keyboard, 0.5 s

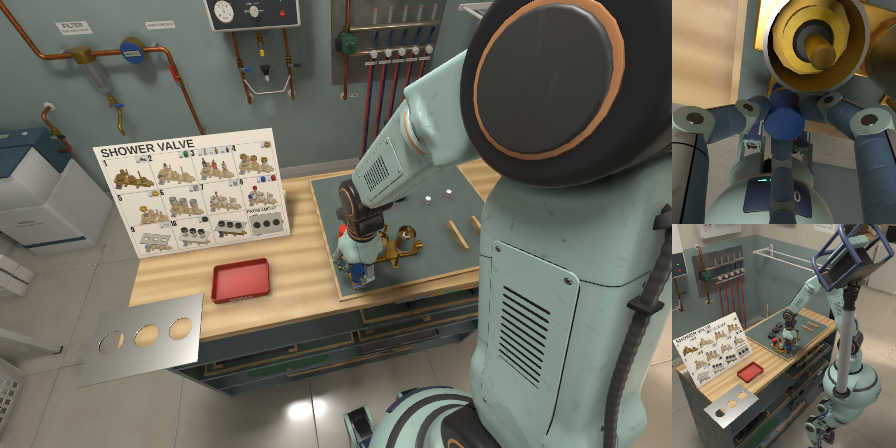R 52 597 333, 1 100 -1, 100 -1 -5, 24, tips 0 -19 146, 17 11 146, -19 8 146. Base. Head -17 52. Camera 669, 0 78 62, 100 0 0

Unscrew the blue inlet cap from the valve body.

> q7 x1 index 2 -1 2 middle 1 1 0
